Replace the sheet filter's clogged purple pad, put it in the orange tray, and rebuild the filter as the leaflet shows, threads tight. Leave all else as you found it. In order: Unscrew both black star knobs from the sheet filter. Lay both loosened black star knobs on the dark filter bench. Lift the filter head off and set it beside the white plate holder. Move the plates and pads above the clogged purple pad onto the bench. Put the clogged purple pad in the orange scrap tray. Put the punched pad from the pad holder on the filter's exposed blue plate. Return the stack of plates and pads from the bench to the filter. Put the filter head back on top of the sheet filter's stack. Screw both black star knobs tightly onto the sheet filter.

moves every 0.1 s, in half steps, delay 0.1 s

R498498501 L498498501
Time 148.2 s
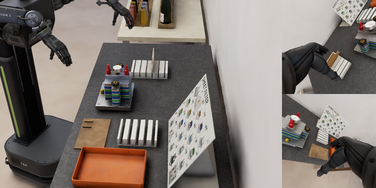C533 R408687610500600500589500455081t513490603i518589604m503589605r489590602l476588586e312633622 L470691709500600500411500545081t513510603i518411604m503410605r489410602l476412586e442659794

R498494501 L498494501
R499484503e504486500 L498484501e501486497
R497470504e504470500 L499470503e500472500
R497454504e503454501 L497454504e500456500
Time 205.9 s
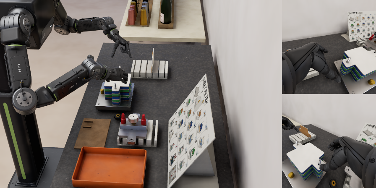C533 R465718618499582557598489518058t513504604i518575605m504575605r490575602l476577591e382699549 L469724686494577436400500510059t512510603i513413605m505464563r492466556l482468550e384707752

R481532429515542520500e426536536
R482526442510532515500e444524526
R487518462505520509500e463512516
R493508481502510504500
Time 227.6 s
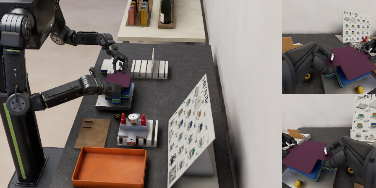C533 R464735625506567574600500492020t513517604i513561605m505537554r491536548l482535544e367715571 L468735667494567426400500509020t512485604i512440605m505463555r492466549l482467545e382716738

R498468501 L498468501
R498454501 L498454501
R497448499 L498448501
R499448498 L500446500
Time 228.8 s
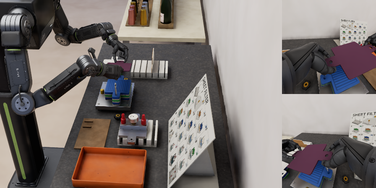C533 R466710622506567574600500491020t513517604i513561605m505537554r491536548l482535544e375712566 L469719664494567426400500509020t512485604i512440605m505463555r492466549l482467545e388716736

R505404488e557450440 L502480452
R507404492e562436428 L503482445
R506406495e560428429 L503484440
R509414500e558428441 L502486438
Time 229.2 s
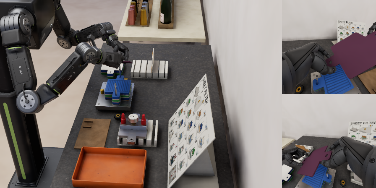C533 R467694619506567574600500491020t513517604i513561605m505537554r491536548l482535544e385705558 L470716656494567426400500509020t512485604i512440605m505463555r492466549l482467545e392717729

R507424505e551436456 L501488441
R505440509e543450469 L499494446
R503456510t501508499i500492499e533464481 L500496457e517502471
R502474508e520478490 L500498473e513500486
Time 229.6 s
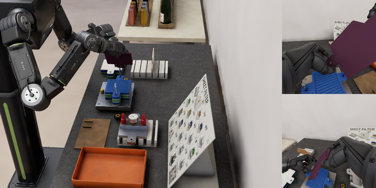C533 R468681620506567574600500491019t513517604i513560605m505537554r491536548l482535544e394694549 L470714645494567426400500509020t512484604i512441605m505463555r492466549l482467545e396719721

L498498487e510498497
hold
hold
hold
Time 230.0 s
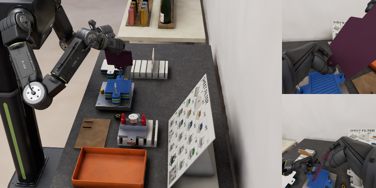C533 R469678620506567574600500492020t513517605i512561606m505537554r491536548l482535544e396691548 L471714642494567426400500509020t512485604i512441605m505463555r492466549l482467545e397719719

hold
hold
R499498503
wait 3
Rt502513497i502487496 Lt501496500i501504500l500499500
Rt502518496i503482495m500501499l500500499 Lt499500500i500501500l500500501
Rr500500499 Lt500501500i500499500l500501500
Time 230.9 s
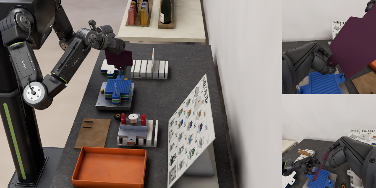C533 R469678620506567574600500492019t513517605i512560605m505537554r491536548l482535544e396691548 L471714642494567426400500509021t512485604i512440605m505463555r492466549l482467545e397719719

Rt501519495r500501499 Lt500501500i500498500l500501500
Rm500500499 Lt500502500i500498500
Lt500503500i500497500
Lt500507500i500491500m500500503r500500502l500500501
Lt500505500m500500505
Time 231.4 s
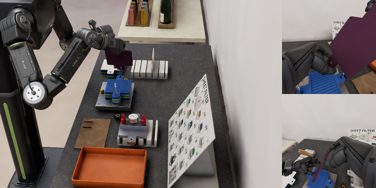C533 R469678621506567574600500492019t513517604i513560605m505538553r491536547l482535543e396691548 L471714642494567426400500509024t512487605i512438605m505463555r492466549l482468545e397719719

Lm500500505r500499504l500499503
Lm500500504r500500503
Lm500500503r500499503l500500502
Lr500500502l500500501
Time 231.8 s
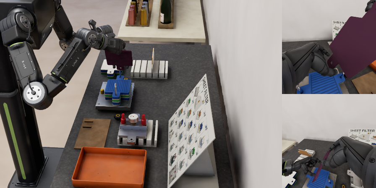C533 R469678620506567574600500492019t513517604i513560605m505538553r491536547l482535543e396691548 L471714642494567426400500509033t512492605i512429605m505463560r492466553l482467547e397719719

L500494509l500500501
L500488522l500500502
L505482540
L507478557504500500500
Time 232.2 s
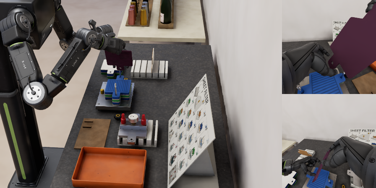C533 R469678620506567574600500492019t513517604i513560605m505538553r491536547l482535543e396691548 L471713643494567426400500509034t512493605i512429605m505463562r492466555l482467549e398718720

R495498496500504500500e494492492 L514480576511500499500
R493500481498506501500e482476473 L521486597517500498500
R488500463498510501500e466464459 L527490610521500498500e526460590
R485502445496514502500 L530492620526500498500e530448606
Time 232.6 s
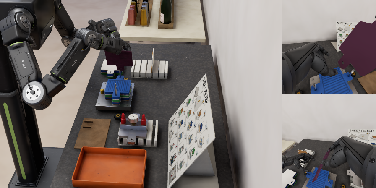C533 R469678619507567574599500490019t513517604i513560605m505538553r491536547l482535543e395690546 L473710654494571430400500508034t512493605i512429605m505463562r492466555l482467550e399716728

R482502426496520500500 L533492622526500498500e529440604
R479504410496524500500 L536496623526500498500e525430606
R476504396494528501500 L545502619526500498500e521432590
R474502383495532503500 L554510614524500499500
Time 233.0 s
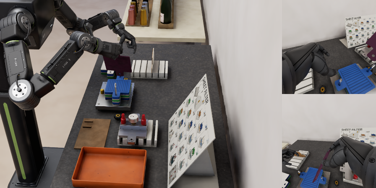C533 R467679608514568571598501480019t513517604i513560605m505538553r491536547l482535543e385684538 L479710675495580441400500508034t512493605i512429605m505463562r492466555l482467550e404707746

R471502373493534504500e399454469 L564520607521500498500
R471504369493536504500e404482488 L572528600520498499500
R473508368491538505500 L579536597519498497500
R479514367491542505500 L581538593519498497500
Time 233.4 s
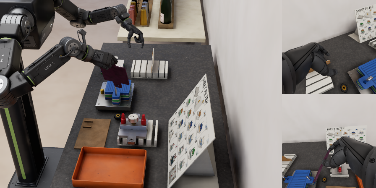C533 R463679587527571566592501462019t513517604i513560605m505538553r491536547l482535543e368676532 L490713694495587451400500509034t512493605i512429605m505463562r492466555l482467550e407698755

R487522370491544505500 L580538587517500498500
R495530377494548505500 L576536582517500498500
R502536386494548505500 L566530572515498499500
R510540396494550505500 L554524558513498498500
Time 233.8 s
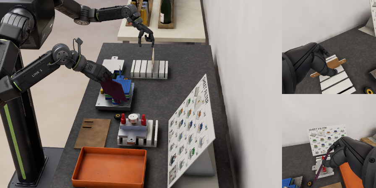C533 R461682565540574555580501440019t513517604i513560605m505538553r491536547l482535543e358681536 L503720709496592460400499509034t512493605i512429605m505463562r492466555l482467550e413694755

R516544404494550505500 L535518538510498497500
R521546409495550507500e516504501 L517510520
R523546414495550507500e521502498
R525546417494550505500e530504498
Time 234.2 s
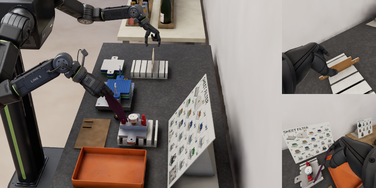C533 R464689548550577540561502420019t513517604i513560605m505538553r491536547l482535543e358684537 L511723717497594465400500508034t512493605i512429605m505463562r492466555l482467550e417693754

R525546422496548505500e534508501 L497500499500500500500
R523544427496546505500
R520540434496540505500
R518534443497536504500
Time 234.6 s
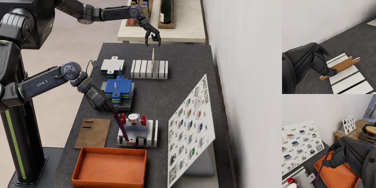C533 R469697534556579524537501407019t513517604i513560605m505538553r491536547l482535543e363685537 L511723717497594466400500508034t512493605i512429605m505463562r492466555l482467550e417693754

R515528454497530504500 L498498501
R511522465497524504500
R508514476498516501500
R503508487
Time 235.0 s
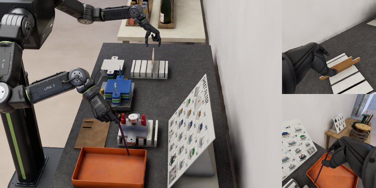C533 R472703524558581512519501402019t513517604i513560605m505538553r491536547l482535543e368687538 L511723717497594466400500508034t512493605i512429605m505463562r492466555l482467550e417693754

hold
hold
hold
R497512499
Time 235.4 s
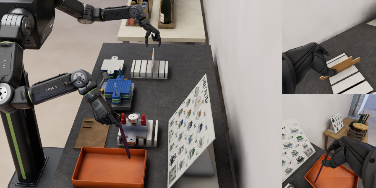C533 R473704523558581510516500401019t513517604i513560605m505538553r491536547l482535543e369687539 L511723717497594466400500508034t512493605i512429605m505463562r492466555l482467550e417692754

R496528500
R493548499t500517496i502482495
R491560500e488518513
R489564501
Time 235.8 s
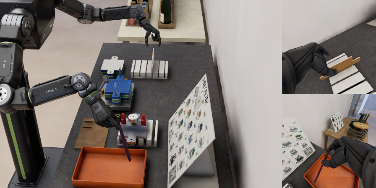C533 R472708522558581510516500401019t513517604i513560605m505538553r491536547l482535543e368689540 L511723717497594466400500508034t512493605i512429605m505463562r492466555l482467550e417692754

R487562500
R482556500
R475554499499502503500
R461548495
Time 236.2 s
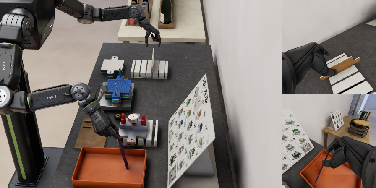C533 R471719522558581510516500401019t513517604i512560605m505538553r491536547l482535543e365692542 L511723717497594466400500508034t512493605i512429605m505463562r492466555l482467550e417693754

R447546493498500505500e457498504
R436552490498500510500
R432558490497500513500
R435566491498500514500
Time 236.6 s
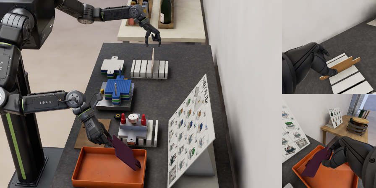C533 R464726522556582509516500401019t513517604i512560605m505538553r491536547l482535543e359693544 L511723717497594466400500508034t512493605i512429605m505463562r492466555l482467550e417692754

R440572493497500517500
R446576492497500517500
R453578492497500517500e487506509
R461576495497500515500e494508510
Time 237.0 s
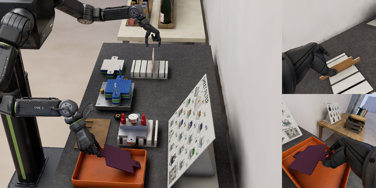C533 R453739520548587508516500401019t513517604i512560605m505538553r491536547l482535543e352694546 L511723717497594466400500508034t512493605i512429605m505463562r492466555l482467550e417692754

R471568497497500513500e502510508
R479556499498500510500
R487544500499500507500
R491536500499500507500
